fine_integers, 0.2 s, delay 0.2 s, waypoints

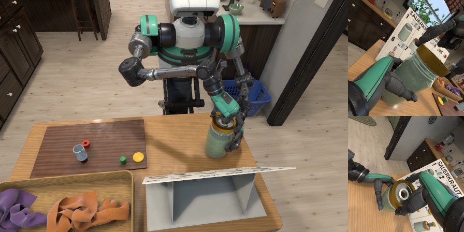R 583 44 190, 0 2 -100, 71 71 1, 88, tips 15 -4 125, 24 100 126, 6 97 126, -10 43 56, -22 42 51. L 583 50 90, 29 -94 -20, -96 -29 -1, 95, tips 15 10 124, 20 -101 125, 4 -99 125, -13 -98 122, -28 -94 107. Base. Camera 1069 -250 760, -67 14 -73, 15 99 5
58321,4427,19039,-11943,-28932,-313,8766,1475,-444,12463,2366,9980,12623,630,9664,12573,-1020,4260,5612,-2187,4161,5093,58331,4956,8956,15909,-11899,13039,9507,1461,1009,12351,2034,-10136,12537,385,-9861,12540,-1262,-9826,12208,-2791,-9413,10743,0,0,0

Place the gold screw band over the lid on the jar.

58357,4429,18385,-12034,-28962,-62,7250,1570,1568,12659,2266,9206,12816,595,8486,12547,-960,4133,5647,-2121,4080,5133,58365,4914,9017,15951,-11897,13005,7967,1413,-442,12661,1991,-9797,12637,481,-9022,12470,-1199,-9538,12276,-2793,-9406,10765,3,18,-3
